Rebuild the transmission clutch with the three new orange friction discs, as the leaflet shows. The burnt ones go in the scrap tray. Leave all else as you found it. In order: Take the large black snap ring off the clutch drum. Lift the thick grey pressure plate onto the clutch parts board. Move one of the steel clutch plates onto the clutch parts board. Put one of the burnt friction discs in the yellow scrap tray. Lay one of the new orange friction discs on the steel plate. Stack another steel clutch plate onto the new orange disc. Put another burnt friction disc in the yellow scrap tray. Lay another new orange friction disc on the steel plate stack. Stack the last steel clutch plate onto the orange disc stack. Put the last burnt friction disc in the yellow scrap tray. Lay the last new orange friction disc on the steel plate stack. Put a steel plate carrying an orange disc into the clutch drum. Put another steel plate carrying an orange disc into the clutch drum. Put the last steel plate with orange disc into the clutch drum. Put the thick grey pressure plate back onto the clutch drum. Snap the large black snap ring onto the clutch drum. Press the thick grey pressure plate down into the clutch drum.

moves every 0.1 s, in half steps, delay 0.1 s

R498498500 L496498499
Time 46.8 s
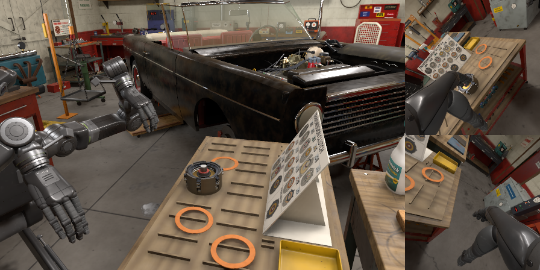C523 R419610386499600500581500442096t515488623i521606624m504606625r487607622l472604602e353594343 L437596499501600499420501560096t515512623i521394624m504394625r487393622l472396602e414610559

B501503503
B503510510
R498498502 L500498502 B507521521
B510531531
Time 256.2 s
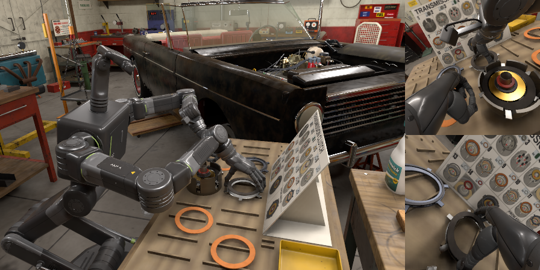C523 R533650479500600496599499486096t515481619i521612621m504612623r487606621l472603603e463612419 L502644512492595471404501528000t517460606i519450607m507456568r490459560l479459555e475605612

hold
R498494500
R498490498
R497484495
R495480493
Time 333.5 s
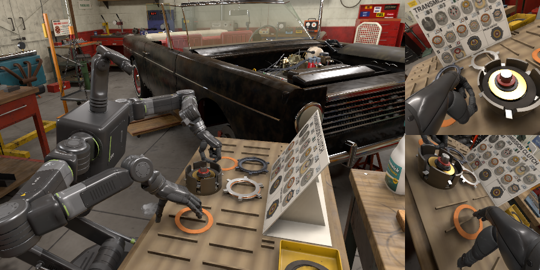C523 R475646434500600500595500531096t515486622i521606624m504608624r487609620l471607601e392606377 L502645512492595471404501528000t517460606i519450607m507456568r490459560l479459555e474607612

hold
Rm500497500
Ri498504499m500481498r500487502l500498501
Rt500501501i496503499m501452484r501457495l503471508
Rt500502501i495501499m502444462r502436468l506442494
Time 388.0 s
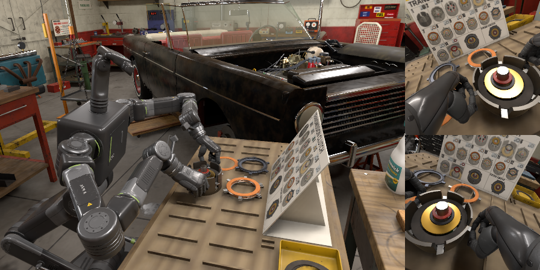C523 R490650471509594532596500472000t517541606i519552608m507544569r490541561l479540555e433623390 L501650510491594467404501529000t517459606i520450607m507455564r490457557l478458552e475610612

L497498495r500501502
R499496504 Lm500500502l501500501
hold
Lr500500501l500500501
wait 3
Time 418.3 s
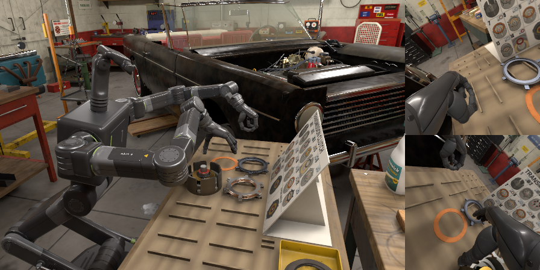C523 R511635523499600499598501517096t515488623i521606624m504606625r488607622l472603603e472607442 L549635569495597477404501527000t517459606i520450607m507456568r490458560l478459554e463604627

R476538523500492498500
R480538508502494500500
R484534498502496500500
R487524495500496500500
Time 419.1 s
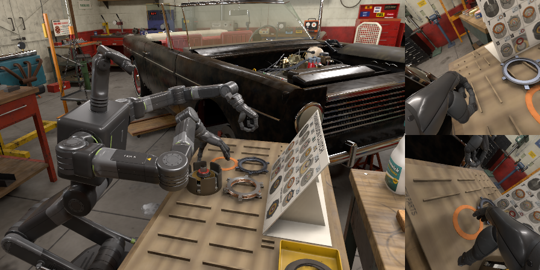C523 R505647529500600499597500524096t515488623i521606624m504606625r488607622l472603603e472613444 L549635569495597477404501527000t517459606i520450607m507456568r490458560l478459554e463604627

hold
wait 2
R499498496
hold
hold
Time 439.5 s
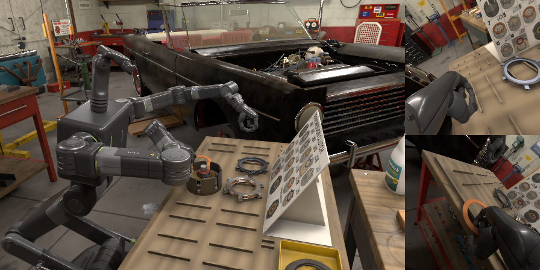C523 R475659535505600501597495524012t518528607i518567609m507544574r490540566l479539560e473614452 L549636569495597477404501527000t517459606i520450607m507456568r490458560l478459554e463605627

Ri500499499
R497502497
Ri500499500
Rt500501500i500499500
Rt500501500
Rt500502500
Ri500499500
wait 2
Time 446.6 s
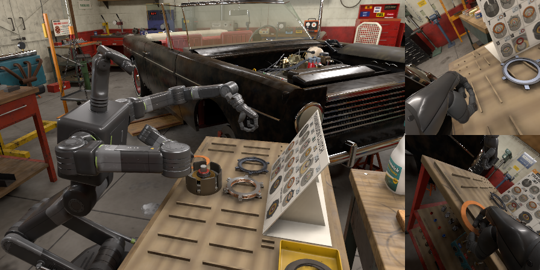C523 R474660534517598504595482524003t518536606i518563607m507544567r490542559l479540554e474608454 L549636569495597477404501527000t517459606i520450607m507456568r490458560l478459554e463605627

hold
Rl500500501
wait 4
R498500498
hold
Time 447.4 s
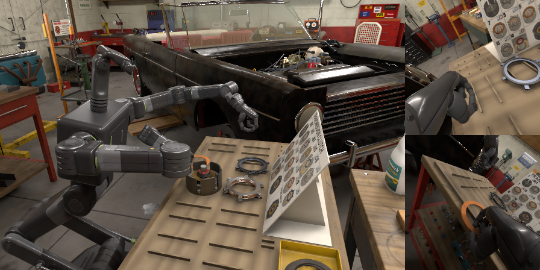C523 R474660534517598504595482524003t518536605i518563607m507544568r490541560l479540555e474609454 L549636569495597477404501527000t517459606i520450607m507456568r490458560l478459554e463605627

hold
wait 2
Rt500499500i500499500
Ri500501500
Rt500498501i500502500
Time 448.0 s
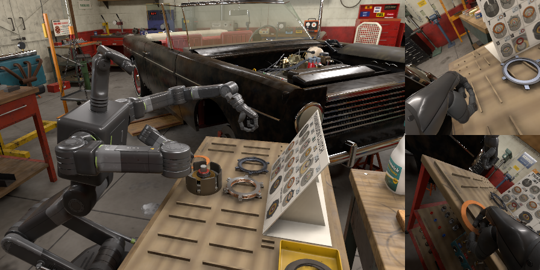C523 R474660534517598504595482524003t518536605i518563607m507544568r490541560l479540555e474609454 L549636569495597477404501527000t517459606i520450607m507456568r490458560l478459554e463605627

Rt500498500i500502500
Rt500498500
Rt500496500m500500503r500500502l500500502
Rm500500505r500500503l500499503
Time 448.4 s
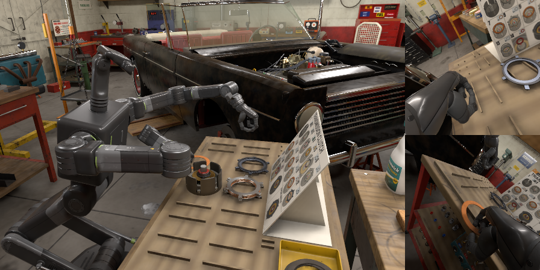C523 R474660534517598504595482524006t517534605i518565607m507544568r490541560l479540555e474609454 L549636569495597477404501527000t517459606i520450607m507456568r490458560l478459554e463605627

Rt500497501m500500505r500501503
Rr500500502l500499502
R498500500m500500502r500500502l500500502
Rt500499500
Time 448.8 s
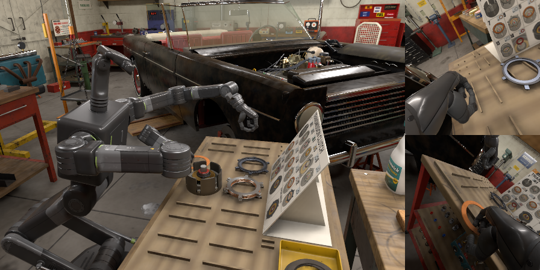C523 R474660534517598504595482524010t517530606i518565608m507544573r490541564l479539558e474609454 L549636569495597477404501527000t517459606i520450607m507456568r490458560l478459554e463605627

Rr500499501
Rr500499501
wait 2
Rt500505500i500495500
hold
Ri500495500
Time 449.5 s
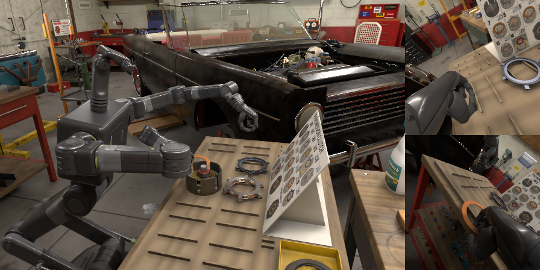C523 R474660534517598504595482524009t517530606i518564608m507544574r490540566l478539559e474609454 L549636569495597477404501527000t517459606i520450607m507456568r490458560l478459554e463605627

Ri500501500
Rt500501500
Rt500502500
Rt500503500
Rt500503500
hold
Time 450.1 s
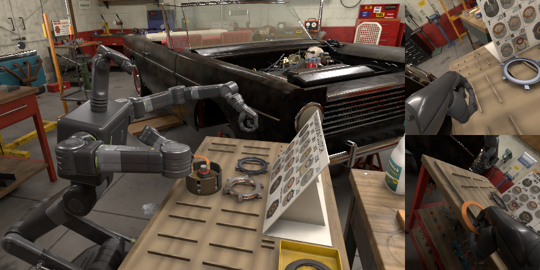C523 R474660534517598504595482524003t517535606i518563608m507544574r490540566l478539559e474609454 L549636569495597477404501527000t517459606i520450607m507456568r490458560l478459554e463605627

Rt500497500i500499500
Rt500499499i500497499m500500499r500500499l500500499
Rt501501498i501496498m500500497r500500497l501500497
Ri501496498
Rt500502499m500500497r500500497l501500497
Ri500498500m500500497r500500497
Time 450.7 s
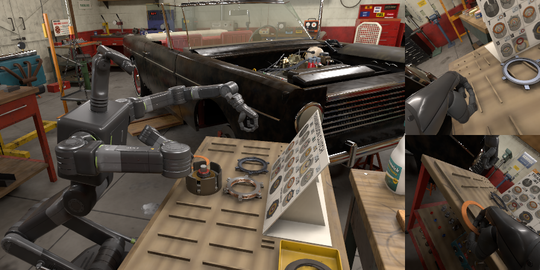C523 R474660534517598504595482524001t518536605i518560607m507544572r490540563l479539557e474609454 L549636569495597477404501527000t517459606i520450607m507456568r490458560l478459554e463605627

Rm500500497l500500498
Rt500502500m500500497r500500497l500500498
Ri500498499m500500497r500501498l500501498
Rt500502499m500500497
Rt500502499r499501499l500501499
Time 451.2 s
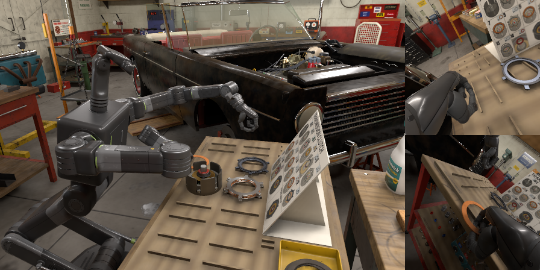C523 R474660534517598504595482524000t518538605i518558607m507544567r490540559l479540554e474609454 L549636569495597477404501527000t517459606i520450607m507456568r490458560l478459554e463605627

Rr499501499l500501499
Ri500499500m500501499
Rt500502500i500498500r500501499
Rt501505498i501496498r500501499
R498496500t501506498i501495498m500500499l500500499
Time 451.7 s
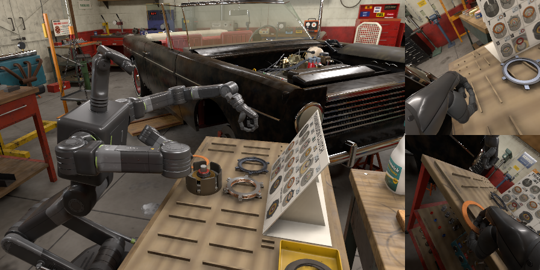C523 R474660534517598504595482524000t518540605i519556606m507545564r490542558l479541552e474609454 L549636569495597477404501527000t517459606i520450607m507456568r490458560l478459554e463605627

R498492500500500502500i501495498r500501499
R500490500499500504500t500504499r500501499
R500488500499500504500t499498502i499501502m500499508r500498506l501498506
R502488500499500504500t499501502i500498502m499499511r500498509l501498508
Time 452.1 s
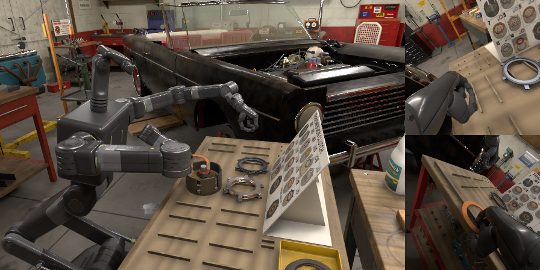C523 R474659535515599503596484524000t518542604i519554606m507545564r490543557l478541552e474608454 L549636569495597477404501527000t517459606i520450607m507456568r490458560l478459554e463605627

R502486498499500506500
R503484497499500506500t500501500i500499500
R503480497499500506500t501505497i501496497m500500499r500500499l500500499
R505476497498500508500t501508495i501493495m500500497r500500497l500500497
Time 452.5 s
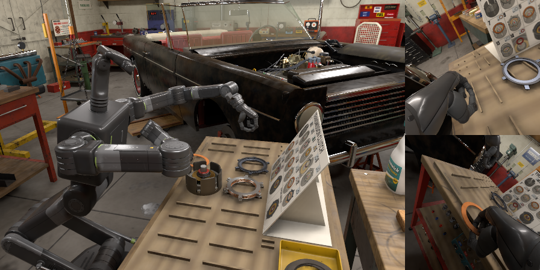C523 R474657535512599502596488525000t517542607i519554608m506543574r490541565l479539559e474607453 L549636569495597477404501527000t517459606i520450607m507456568r490458560l478459554e463605627

R504476499498500508500t501508495i501492496
R502476498498500508500m500500497r500500497l501500497
R500482498499500506500m500500497r500500497
R502486498499500504500m500500497l501501498
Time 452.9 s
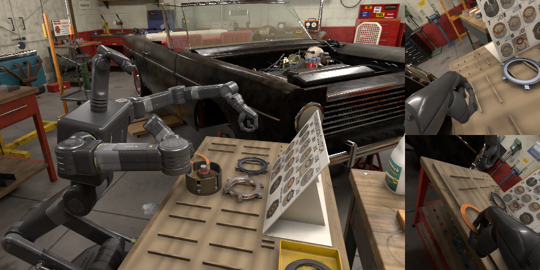C523 R475652534506600501597494525000t517542606i519553607m506544570r490541562l479539556e474605452 L549636569495597477404501527000t517459606i520450607m507456568r490458560l478459554e463605627

R500492498m500500497r500501497l500500498
Rm500500497l500500498
Rm500500497r500501497l500500498
Rm500500497l500501498
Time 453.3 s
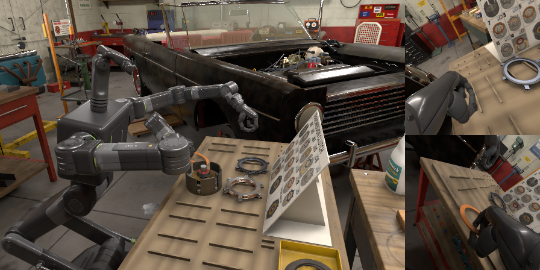C523 R476651534505600501597495525000t517542606i519553607m506544566r490541558l479540553e474604452 L549636569495597477404501527000t517459606i520450607m507456568r490458560l478459554e463605627

Rm500501498r500501498
R498496498m500501498l500501499
R500494498r499501499
R504490499500500502500l500501499
R506484499
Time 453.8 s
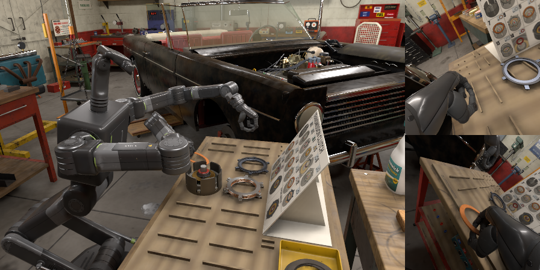C523 R476651534505600501597495525000t517542606i519553607m506545563r490542556l479541551e474603452 L549636569495597477404501527000t517459606i520450607m507456568r490458560l478459554e463605627

R510478500499500504500
R514472501499500504500
R518470502499500504500
R522466503499500504500
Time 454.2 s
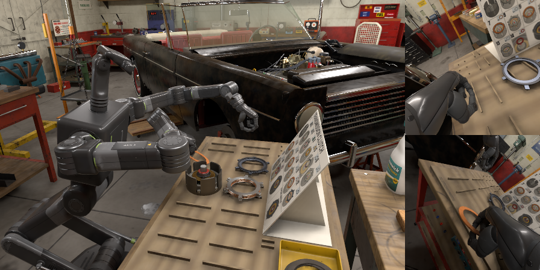C523 R478648535503600500597498525000t517542606i519553607m506545563r489543556l478542551e473601451 L549636569495597477404501527000t517459606i520450607m507456568r490458560l478459554e463605627

R526466504
R530466505500500502500
R533468508
R535470508
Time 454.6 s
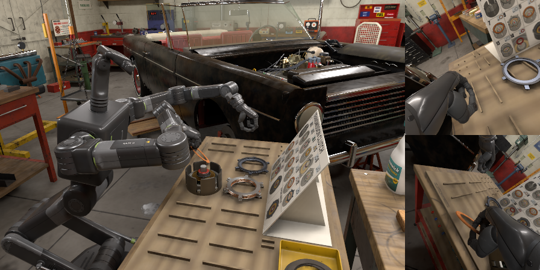C523 R484641536500600499597500525000t517542606i519552607m506545563r489543556l478542551e473598451 L549636569495597477404501527000t517459606i520450607m507456568r490458560l478459554e463605627

R536472506
R536472506
R536470506
R534472504
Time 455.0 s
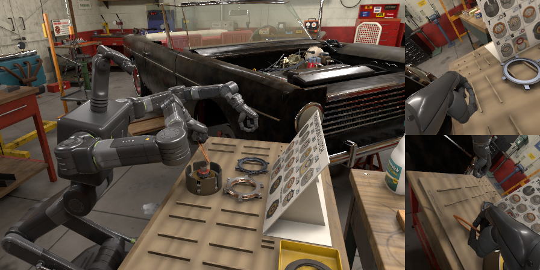C523 R491636537500600499597501525000t517542606i519552607m506545563r489543556l478542551e473595452 L549636569495597477404501527000t517459606i520450607m507456568r490458560l478459554e463605627

R533472497502502500500
R530470493t501508495
R532466487500504498500
R529466482500504498500
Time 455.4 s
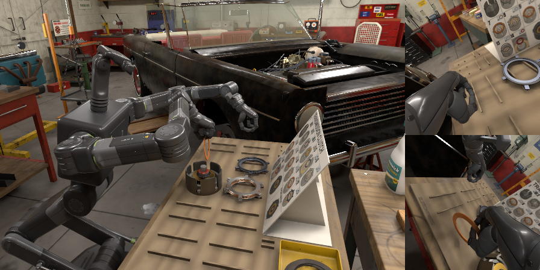C523 R499630538499600500597501524000t517542606i519552607m506545563r489543556l478542551e473593452 L549636569495597477404501527000t517459606i520450607m507456568r490458560l478459554e463605627

R528468476500504498500
R530472468500504500500
R532478458500506500500
R532484452500508500500
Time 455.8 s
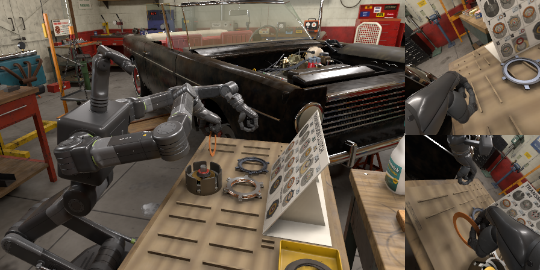C523 R505624533500600499598500521000t517543606i519552607m506545563r489543556l478542551e472590449 L549636569495597477404501527000t517459606i520450607m507456568r490458560l478459554e463605627

R533488446500508500500e495510466
R534492440500508500500
R535496436500510500500
R536496434500510498500
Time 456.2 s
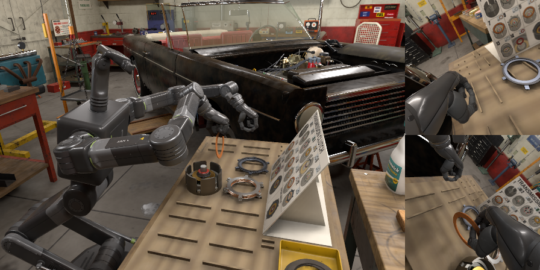C523 R512622523499600499599501516000t517543606i519552607m506545563r489543556l478542551e471591442 L549635569495597477404501527000t517459606i520450607m507456568r490458560l478459554e463604627

R536496434500510498500
R534496434500510500500
R529496435500510500500
R525496434500510500500
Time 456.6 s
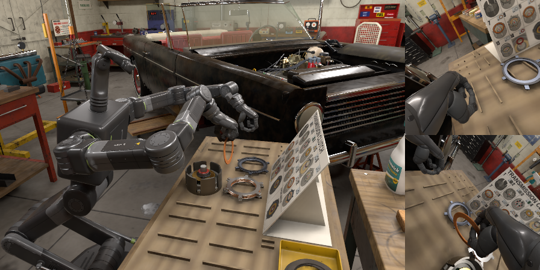C523 R520622510500600500600500509000t517543606i519552607m506545563r489543556l478542551e469592434 L549636569495597477404501527000t517459606i520450607m507456568r490458560l478459554e463604627

R521496433500510500500
R518498430500510500500
R517498428498510500500
R517496428498510498500
